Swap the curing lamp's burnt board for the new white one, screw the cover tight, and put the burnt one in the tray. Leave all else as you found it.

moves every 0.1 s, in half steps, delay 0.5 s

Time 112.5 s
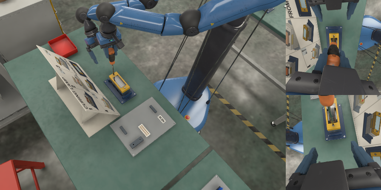C561 R456719420538582457424500435092e511659467 L469689403499600499589501545031e549634399

L500510500500446500500
L500510500500446500500
L500510500500446500500
L504510500500448502500
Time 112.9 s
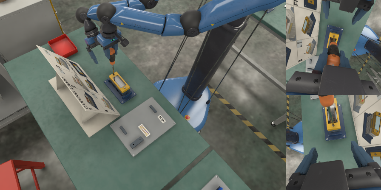C561 R457718420537582457424500435092e511659467 L469689403499600499569501573031e549633399

L504510500500448502500
L502510496502446500500
L502508496502446500500
L502508500500448500500
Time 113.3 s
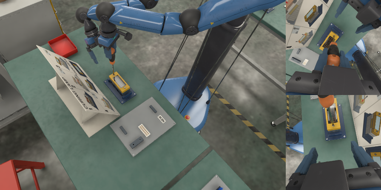C561 R457719420537582457424500435092e511659467 L469689403500600498534502594031e548633399

L498510500500448498500
L498510500500446498500
L502510500500446500500
L504510500500448502500
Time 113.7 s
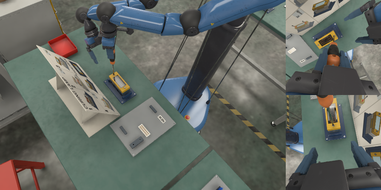C561 R456719420538582457424500435092e511659467 L469689403500600499495501600031e549634399

L502510500500448500500
L502510500500446500500
L502508500500446500500
L502510500500448500500
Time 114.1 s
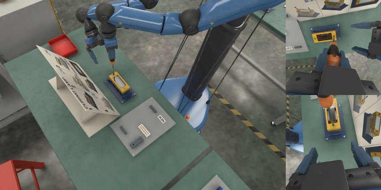C561 R456719420537582457424500435092e511659467 L469689403501600499456501590031e548633399

L502510500500448500500
L502510500500446500500
L502508498502446500500
L502508498502446500500
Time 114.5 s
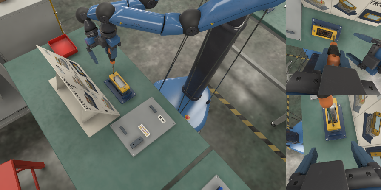C561 R456719420538582457424500435092e511659467 L469689403500600499425501566031e549634399

L498510500500446498500
L498510500500448498500
L502510500500448500500
L502510500500446500500
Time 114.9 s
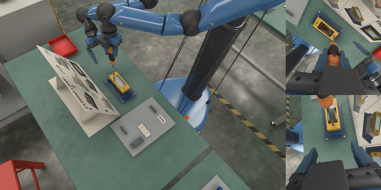C561 R456719420538582457424500435092e511659467 L469689403500600500405500531031e549634399

L502510500500446500500
L502510500500448500500
L502504500500462500500
L502498500500486500500
